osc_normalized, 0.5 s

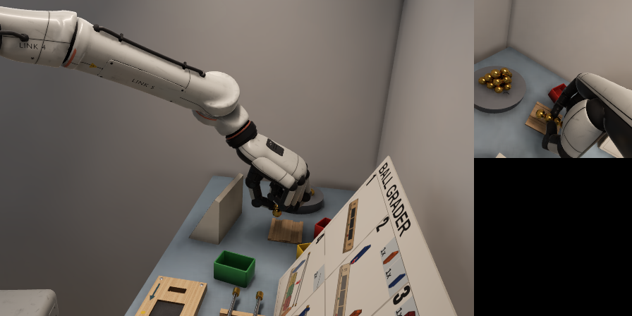R 649 261 51, 3 12 -99, 96 -26 0, 2, tips 24 48 155, 26 78 157, 9 64 89, -14 60 80, -31 60 72. Base. Camera 491 -522 484, 7 93 -37, 100 -7 3

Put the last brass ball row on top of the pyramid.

[0.021, 0.042, 0.302, 0.224, 0.057, -0.241, 1.00, 0.000, 0.000, 0.000, 0.000, 0.000, 0.000, 0.000, 0.000, 0.000, 0.000, 0.000, 0.000, 0.000, 0.000, 0.000, 0.000, 0.000, 0.000]
